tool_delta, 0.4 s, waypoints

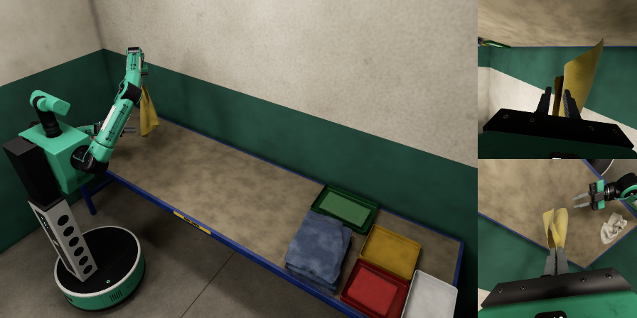R -612 936 1909, -2 99 14, -98 0 -19, 2. L -704 1235 1840, 93 20 30, -31 0 95, 25. Base. Camera 1470, 0 63 78, 100 0 0

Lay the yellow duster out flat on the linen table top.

R500499500500500500499 L491491543486498498499 B500500500
